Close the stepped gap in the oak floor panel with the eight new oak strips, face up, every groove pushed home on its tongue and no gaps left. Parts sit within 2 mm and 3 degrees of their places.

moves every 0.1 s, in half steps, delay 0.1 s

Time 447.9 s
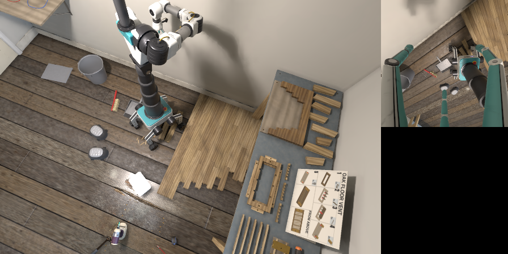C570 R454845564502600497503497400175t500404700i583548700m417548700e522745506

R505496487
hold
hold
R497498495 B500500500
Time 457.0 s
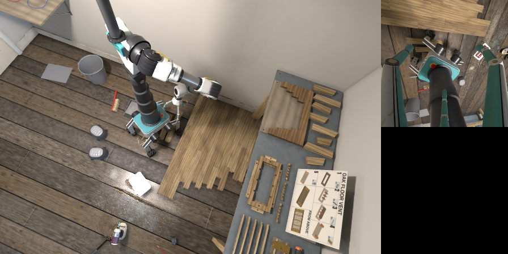C570 R486904426482597482426475437175t500404700i583548700m417548700e551767401

R459490339488530509500e487484411
R460486361490528508500e485484423
R461484379490524508500e486484437
R467484403491520506500e487488452
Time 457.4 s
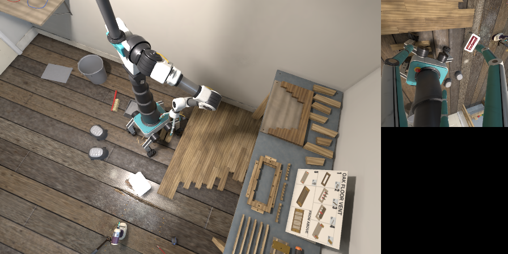C570 R478902399474595480418468453175t500404700i583548700m417548700e549763382

R474484426493514506500
R481488449495510503500
R491494469
hold
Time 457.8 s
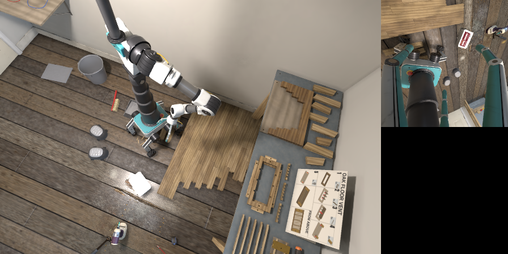C570 R473899386470593479415464462175t500404700i583548700m417548700e547760373

R501502496
hold
hold
hold
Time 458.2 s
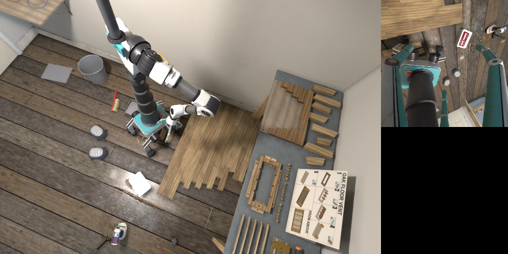C570 R472898385470593479415464462175t500404700i583548700m417548700e546760371

hold
R500504498500502502500
R489508498499502504500
R476510495497504507500
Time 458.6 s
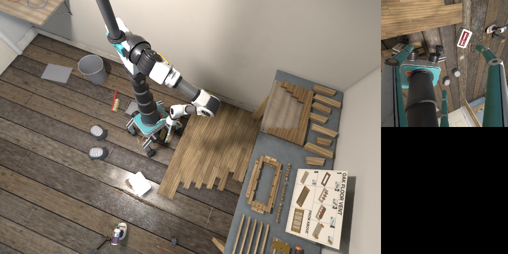C570 R472898385470593479415464463175t500404700i583548700m417548700e546760371

R459514492498506511500
R446518489497510513500
R428522487498512517500e485546526
R413522488496514519500e482554529
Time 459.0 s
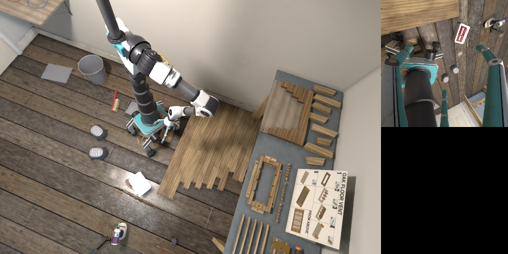C570 R464900384464591479415458467175t500404700i583548700m417548700e545763373

R399524485494518522500e473562528
R384524486493522524500e464570524
R370524487493524524500e456576524
R358524488491526526500
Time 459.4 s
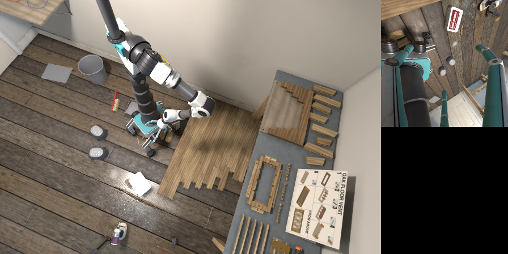C570 R444903382450585480418447478175t500404700i583548700m417548700e541772377

R346522489491530526500
R334520491489534527500e419590512
R323516494489538525500e405590506
R316514499489540525500
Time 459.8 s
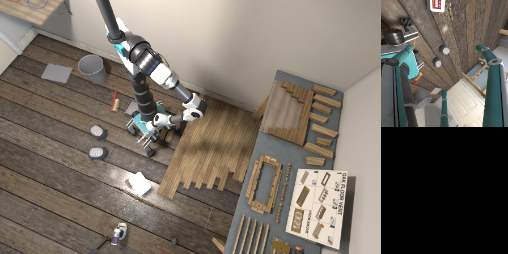C570 R416905381436575486425435495175t500404700i583548700m417548700e532786380

R310510503489544523500
R307508507486546521500
R301504509485548518500
R300498511483550516500e332562463
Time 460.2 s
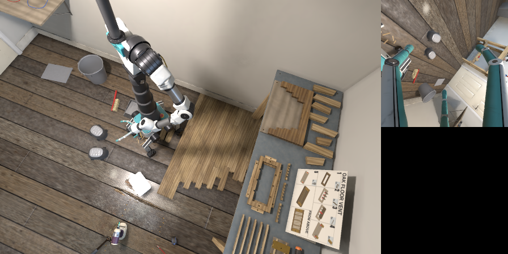C570 R381904383425566498435426519175t500404700i583548700m417548700e514801384

R298488511481552514500e321550457
R303482516480554511500e316538471
R306470520477554507500e306522463
R312460521476554501500e302504463
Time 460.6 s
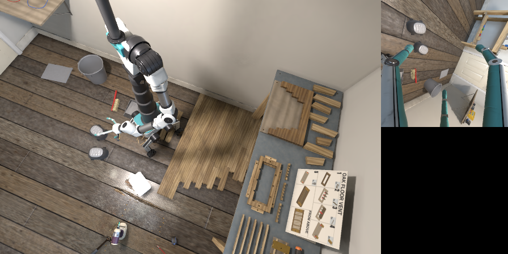C570 R345900388421560515452425545175t500404700i583548700m417548700e487811381

R321452523475554497500e299490470
R330446521472554496500e296474477
R342440518472552492500e298460483
R356432517469550488500e301444490
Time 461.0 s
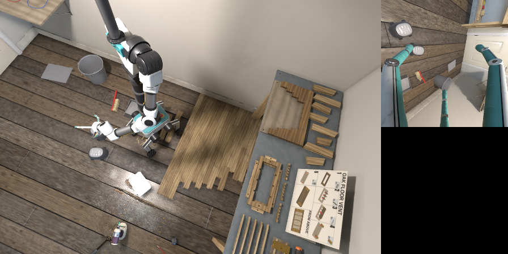C570 R315892394428563529470434569175t500404700i583548700m417548700e457810375

R370426514468548486500e307430495
R386420511466546483500e315416504
R399416506466542483500e322404510
R415412502463538481500e334398518
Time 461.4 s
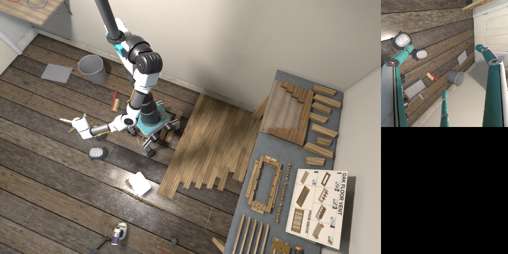C570 R293880397443575534488451586175t500404700i583548700m417548700e428801372

R428410499465534479500e344390528
R442410496465532479500e356388534
R455408491465528479500e367386539
R467408489465524479500e381384544
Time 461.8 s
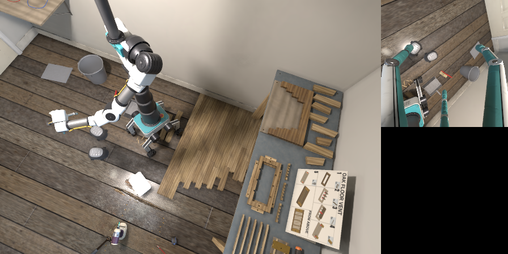C570 R282867396459587527502471596175t500404700i583548700m417548700e406786373

R476408485467520479500e392386550
R484412485469518480500e401390554
R491420486471516482500e412396558
R495424487474512485500e421400560
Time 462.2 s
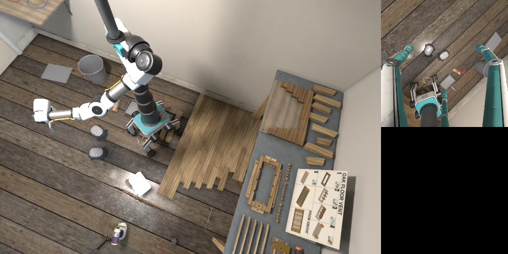C570 R278853393473595514512489599175t500404700i583548700m417548700e392771375

R501432487477508487500e429406559
R504440489481506488500e438412561
R506450490484506491500
R508460490488504492500
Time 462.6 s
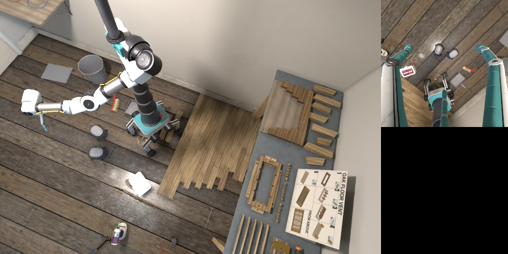C570 R277843390481598502517501599175t500404700i583548700m417548700e385761378

R509472494
R509482496495500497500
hold
hold
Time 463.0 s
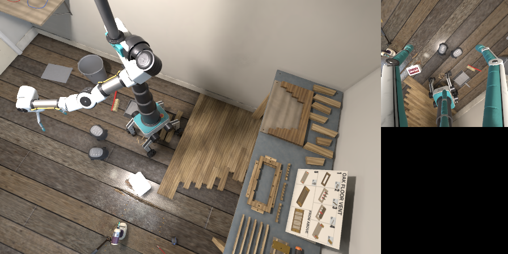C570 R278839389485599498519505598175t500404700i583548700m417548700e383757379

hold
B501499500
R510494500 B509496500
B523490499
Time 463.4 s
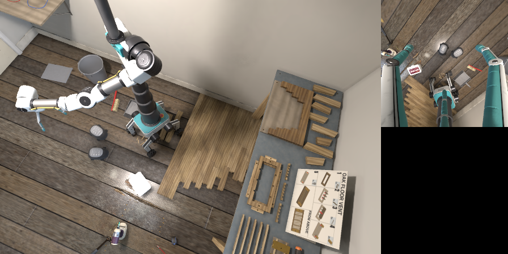C570 R278839388485599497519506598175t500404700i583548700m417548700e382756379

B538482495
R514490507 B545470484
B542456469
B532447458
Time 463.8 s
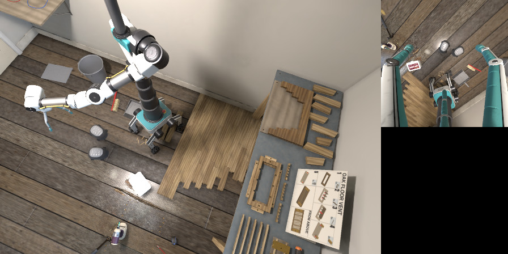C570 R289838389485599496511506599175t500404700i583548700m417548700e392756387

B518442448
hold
R507486496
R497474507502504508500
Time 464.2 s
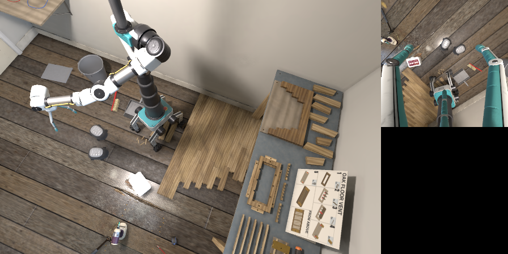C570 R295841388488599496507505600175t500404700i583548700m417548700e399757390

R492466520500506510500
R487466525
R488476521
hold
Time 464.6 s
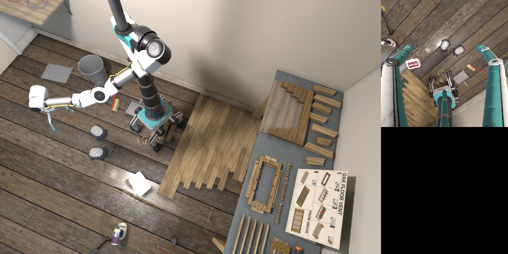C570 R293838389485599496509505599175t500404700i583548700m417548700e398757389

R507492503
R510494500
R507496496
R510492500
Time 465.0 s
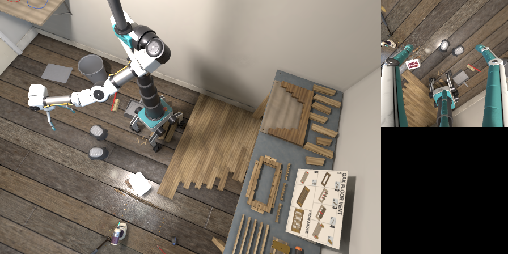C570 R292838389485599496509505599175t500404700i583548700m417548700e398757390

B500500500
B500501495
B499498485
R494506518500500498500 B499490455
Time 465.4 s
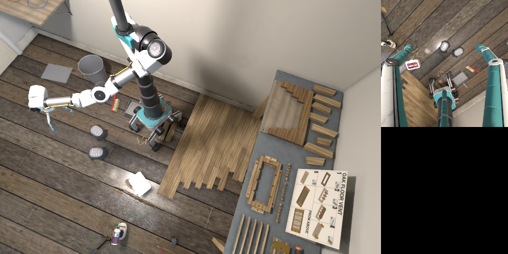C570 R290838390484599496510505599175t500404700i583548700m417548700e395756392

B496506446
B496508436
B495509429
B495510432
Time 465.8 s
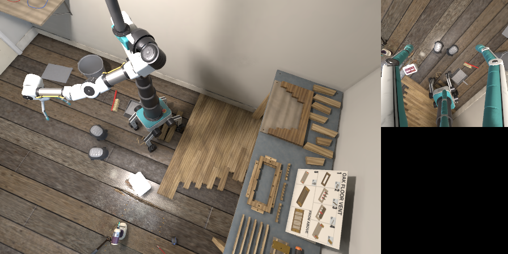C570 R278839413484599499525505597175t500404700i583548700m417548700e384755397

B493509441
B494508456
R505498497 B494506474
B496504487
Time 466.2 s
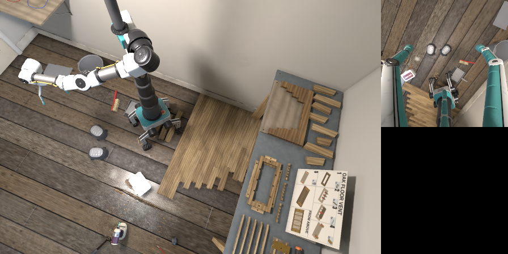C570 R271838437484599501540505592175t500404700i583548700m417548700e371755408

B498502483
B499501468
R498500509 B498499450
R495502507 B498496438
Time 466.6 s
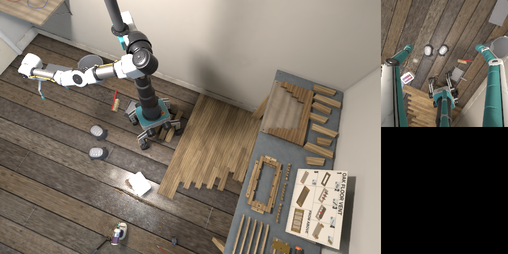C570 R269838449484599503546505589175t500404700i583548700m417548700e366753415

B499494434
B500494436
B501495444
B501496459
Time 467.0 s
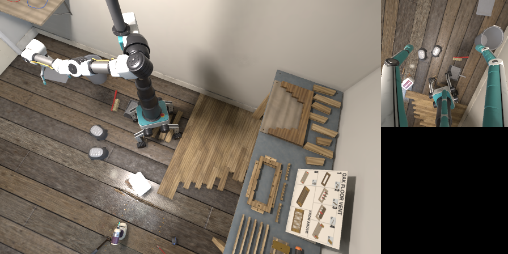C570 R270837476484599505561505579175t500404700i583548700m417548700e358751428

B500498477
hold
hold
R493506495
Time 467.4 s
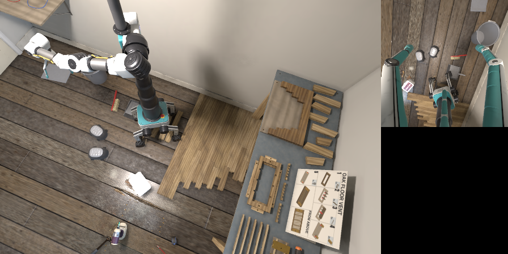C570 R272838485484599506565506575175t500404700i583548700m417548700e356750433

hold
hold
hold
hold
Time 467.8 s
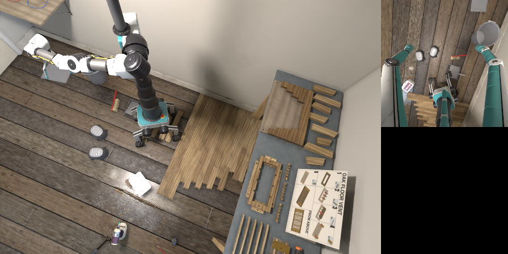C570 R272838485485599506565506576175t500404700i583548700m417548700e356750433

B501499502
B505495514
B511489532
B517483548
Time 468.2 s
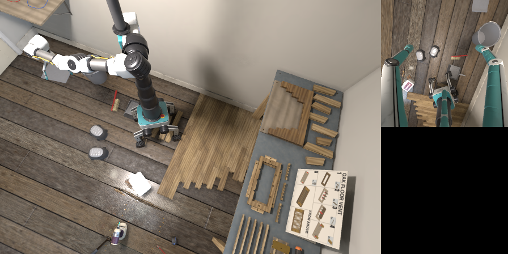C570 R271838482485599505563506577175t500404700i583548700m417548700e357750432

B522476554
B528469550
B529469528
hold
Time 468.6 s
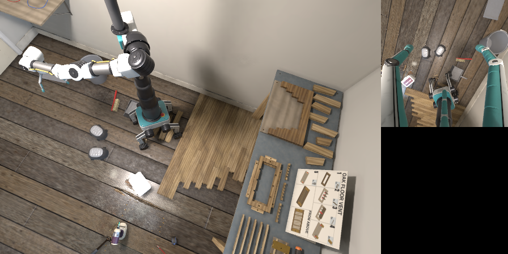C570 R267839457484599503552506585175t500404700i583548700m417548700e361752418

hold
hold
R512496497
R510498498
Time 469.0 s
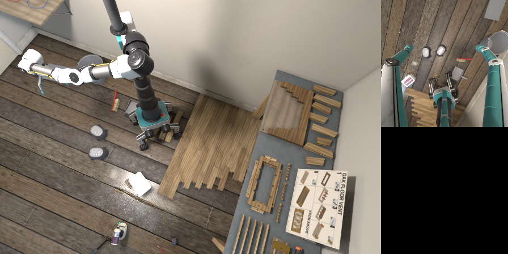C570 R268839455484599503552505585175t500404700i583548700m417548700e363754413

hold
R509496496
hold
hold
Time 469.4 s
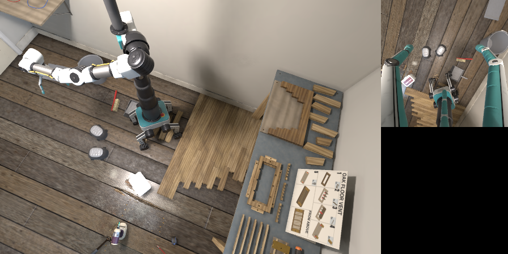C570 R269838456484599503552506585175t500404700i583548700m417548700e363755412

hold
hold
hold
R507498496 B499500501
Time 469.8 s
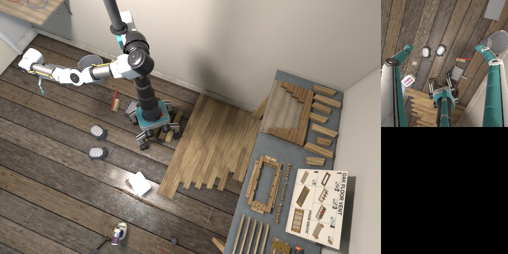C570 R269838456484599503552505585175t500404700i583548700m417548700e363755412

B495498510
B491494526
B491490534
B485496530
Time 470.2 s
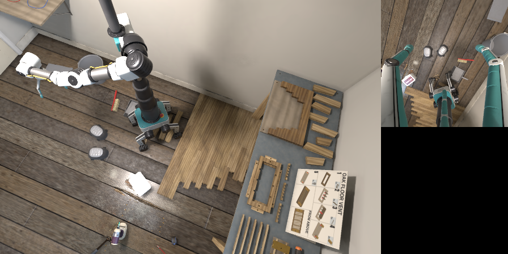C570 R266839447484599503548505587175t500404700i583548700m417548700e362755410

B490500517
hold
hold
R503498514
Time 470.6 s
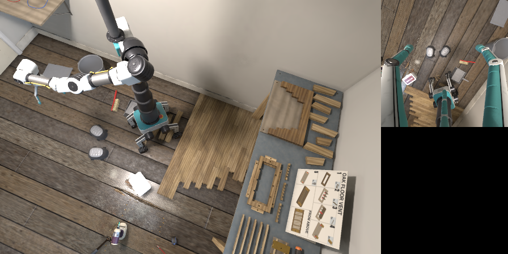C570 R266838437484599503545505589175t500404700i583548700m417548700e362754405

R498502502
hold
hold
hold
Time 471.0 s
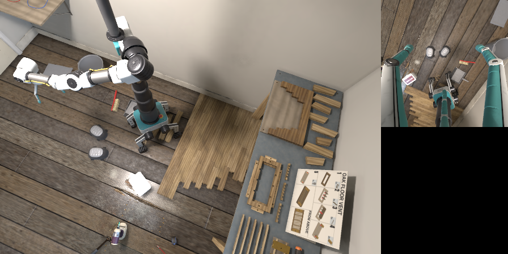C570 R264839438484599502545505589175t500404700i583548700m417548700e361752408

hold
B505497504
B516491515
B530483529
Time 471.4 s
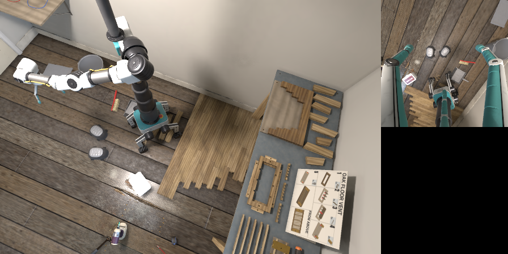C570 R265839437484599502544505590175t500404700i583548700m417548700e361752407

B542475537
B550466533
B550454520
R513496485 B547447513
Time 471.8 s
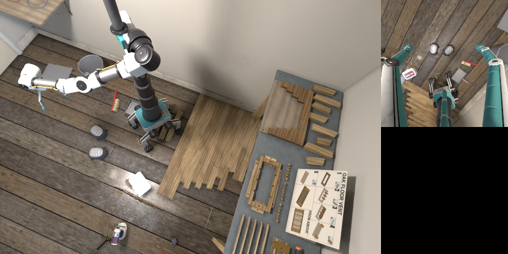C570 R273839427484599499535506594175t500404700i583548700m417548700e374755401

R515496476
R525484491
R512470516
hold
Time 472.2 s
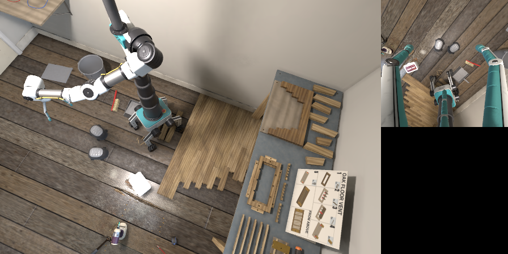C570 R285843406488599498520504598175t500404700i583548700m417548700e385759394

R476464542
R470484513
R494488475
R517472484
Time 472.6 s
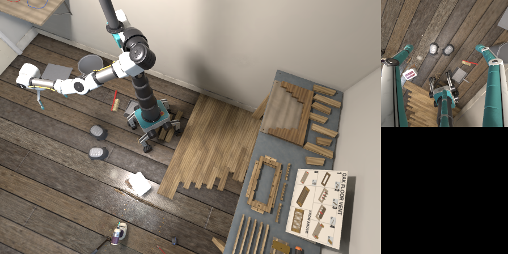C570 R268842425487599499536505593175t500404700i583548700m417548700e373758396

R515444533503508516500
R519438557500510518500 B493501489
R471366621500526539500
R413294646507540560500
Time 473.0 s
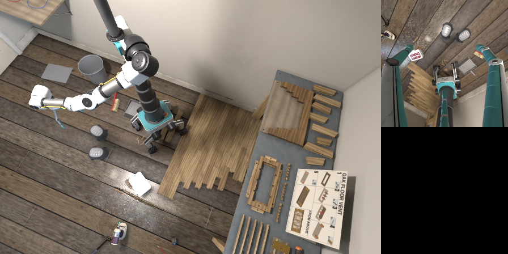C570 R300860404508600495521503598175t500404700i583548700m417548700e392765387

R371260649516548572500
R375282669514548564500
R403326654511540551500
R441368621
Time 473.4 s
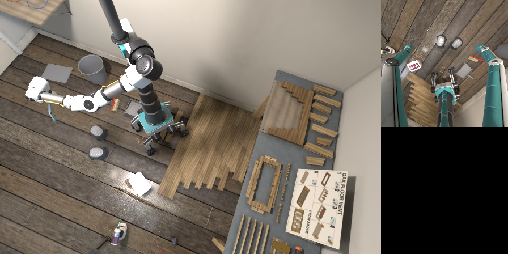C570 R287843410489599498531505595175t500404700i583548700m417548700e390764381

R460404591506522527500
R474422569505518521500
R484434550504514518500
R462432543504516520500 B499500501
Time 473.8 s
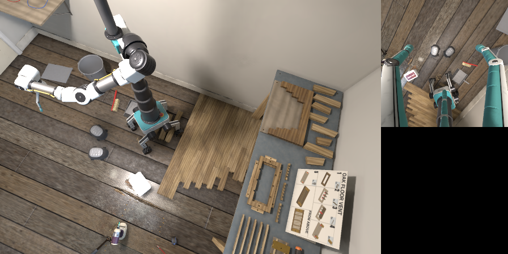C570 R273832424480598500536508593175t500404700i583548700m417548700e376761388

R456488505504506507500
R484526473501496496500
R525548456499488488500
R531546463497488488500
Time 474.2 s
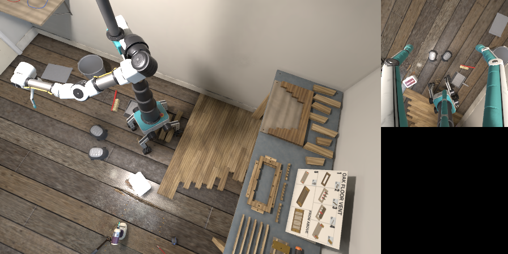C570 R267829423476597502539507592175t500404700i583548700m417548700e372756392

R524546462497490488500
R518530471498492492500 B500502500
B497502498
R509502496500498500500 B495503496
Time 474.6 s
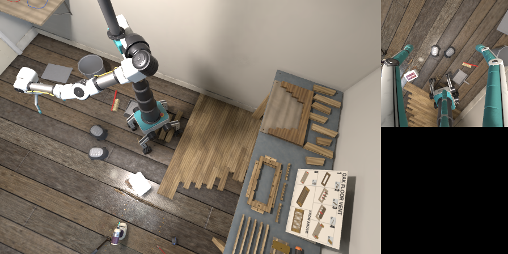C570 R270836418483598500534506594175t500404700i583548700m417548700e372756393

B495504496
R500500502 B501500501
R502500498500498500500
R506504478500494500500
